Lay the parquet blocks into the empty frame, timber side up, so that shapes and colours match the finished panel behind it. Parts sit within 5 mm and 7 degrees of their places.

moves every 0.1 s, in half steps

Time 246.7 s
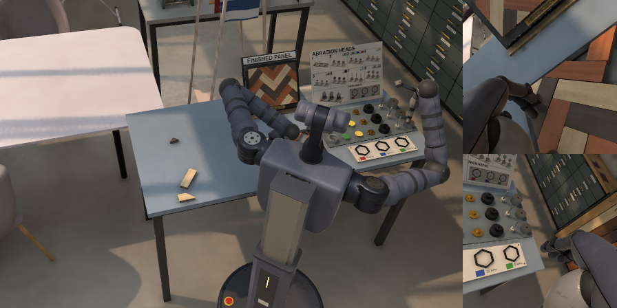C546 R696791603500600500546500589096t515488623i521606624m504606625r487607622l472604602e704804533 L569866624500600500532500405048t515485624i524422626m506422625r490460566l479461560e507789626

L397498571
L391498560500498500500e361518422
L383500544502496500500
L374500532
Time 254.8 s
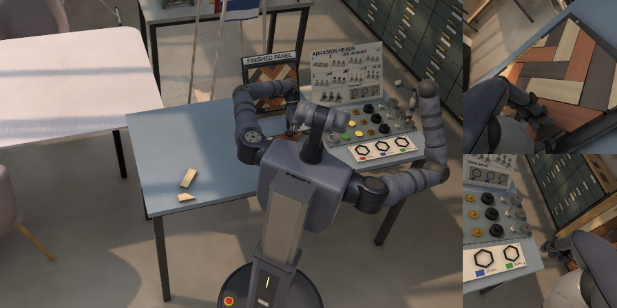C546 R696791603500600500546500589096t515488623i521606624m504606625r487607622l472604602e704804533 L586869652500600500469500595013t515470624i524443625m506441625r490457556l478458551e525799629

L498500500
hold
L500500500500502500500e506494502
L500504500
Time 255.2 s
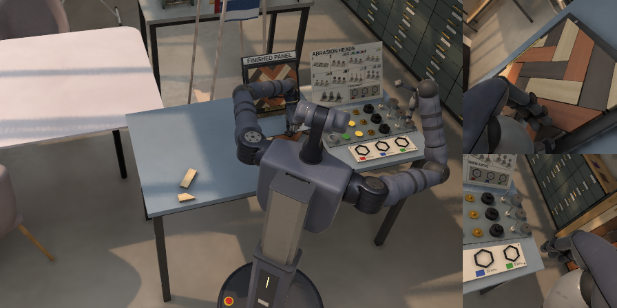C546 R696791603500600500546500589096t515488623i521606624m504606625r487607622l472604602e704804533 L586869652500600500470500595013t514470624i524443625m506441625r490457556l478458551e525799629

L500506500500502500500
L500508498
L500506500
L498508500494500498500
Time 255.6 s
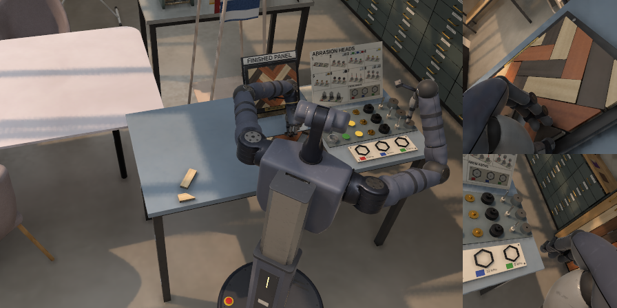C546 R696791603500600500546500589096t515488623i521606624m504606625r487607622l472604602e704804533 L586871652500600500470500596013t514470624i524443625m506441625r490457556l478458551e526799629

L498508500486500496500
L498508502478500494500
L498504506476500492500
L498502504484498494500
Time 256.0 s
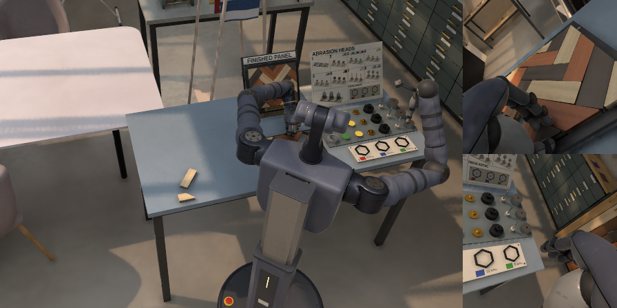C546 R696791603500600500546500589096t515488623i521606624m504606625r487607622l472604602e704804533 L586872652505599485471516594013t514470624i524443625m506441625r490457556l478458551e531804629

hold
L500500500500500500500
hold
hold
Lt501491498i499506498m500504499
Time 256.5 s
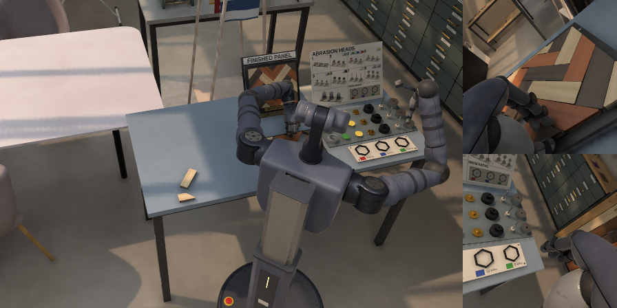C546 R696791603500600500546500589096t515488623i521606624m504606625r487607622l472604602e704804533 L586872652505598484470517594013t514470624i524443625m506441625r490457556l478458551e532805629

Lt500497499i499502499m500501499
Lt500501500i500499500m500499500
Lt500502500i500498500m500498500
Lt500503500i500496500m500497500
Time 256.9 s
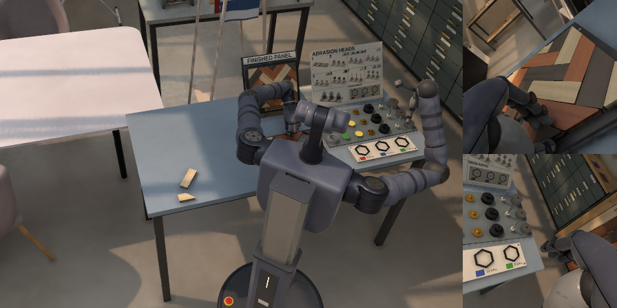C546 R696791603500600500546500589096t515488623i521606624m504606625r487607622l472604602e704804533 L586872652505599484470517594016t514472624i524442626m506439625r490457556l478458551e532805629

Lt500504500i500496500m500496500
Lt501511500i500484500m500487500r500502503l500502504
Lt501512500i500482500m500485500r500501503l500501503
Lt501508500r500502506l501502506
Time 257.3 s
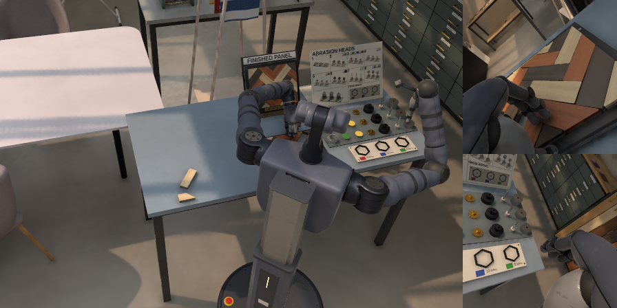C546 R696791603500600500546500589096t515488623i521606624m504606625r487607622l472604602e704804533 L586872652505599484470517594038t515481624i524428626m506428625r490458558l478460554e532805629

Lm501494500r500501504
Ll500500503
Lr500500502l500500502
L500498498502500500500r500500502l500500502
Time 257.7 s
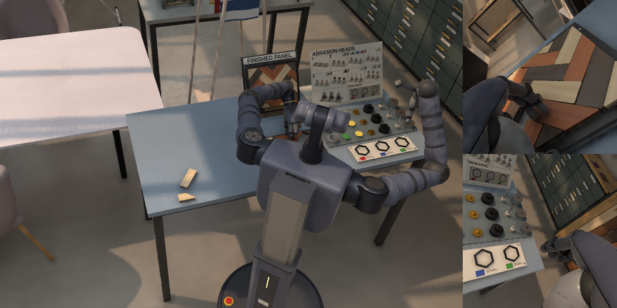C546 R696791603500600500546500589096t515488623i521606624m504606625r487607622l472604602e704804533 L586872652505599484470517594048t515484624i524422625m507422625r490459563l478461558e532805629

L500490498510500504500r500500502
L498480496518500506500r500500502
L494472490522500508500
L484470482520500506500e452456501
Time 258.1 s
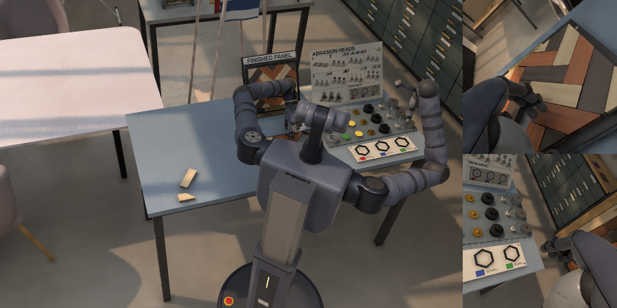C546 R696791603500600500546500589096t515488623i521606624m504606625r487607622l472604602e704804533 L585868651501600497470503595048t515484624i524422625m507422625r490459565l478461559e526800629

L466480470512500504500r500501501e436464493
L447492457e422478487
L425500439e404488479
L409500427e388490468
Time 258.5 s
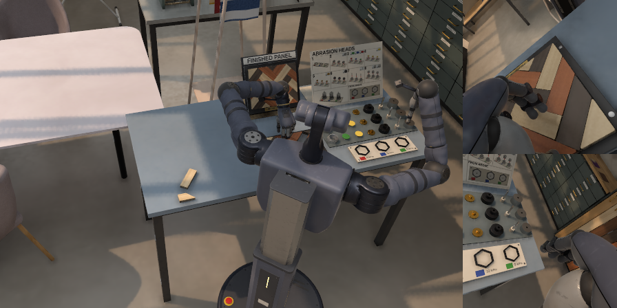C546 R696791603500600500546500589096t515488623i521606624m504606625r487607622l472604602e704803533 L572866641500600501470499595048t515484624i524422625m507422625r490460566l478461559e509794626

L401500417e381494456
L399498415e383496446
L399498417e389500436
L399500417e397502429
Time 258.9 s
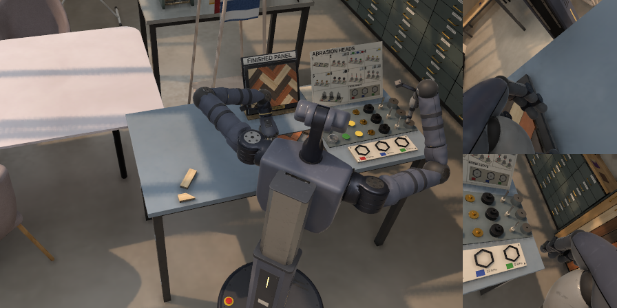C546 R696791603500600500546500589096t515488623i521606624m504606625r487607622l472604602e704803533 L551866623500600501470499595048t515484624i524422625m507422625r490460566l478461559e485793615

L399500417e399504417
L399500417e407508407
L399500417
L399500417
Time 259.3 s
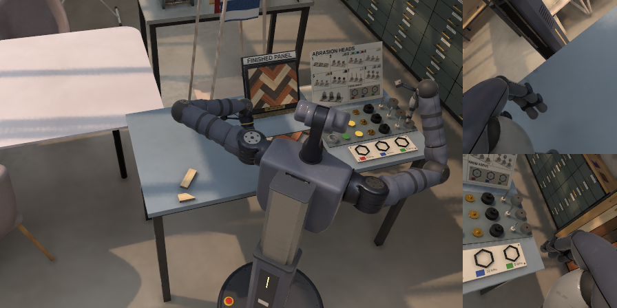C546 R696791603500600500546500589096t515488623i521606624m504606625r487607622l472604602e704803533 L530866605500600501470499595048t515484624i524422625m507422625r490460566l478461559e464795595

L399500417
L399500417e440512361
L399500417
L399500417
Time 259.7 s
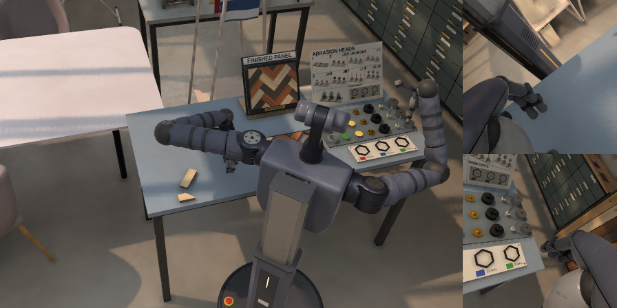C546 R696791603500600500546500589096t515488623i521606624m504606625r487607622l472604602e704803533 L509866587501600501470499595048t515484624i524422625m507422625r490460566l478461559e451797565

L397500417e482492346
L397500417e498488348
L399502417e510456364
L399502417498500502500e521414396
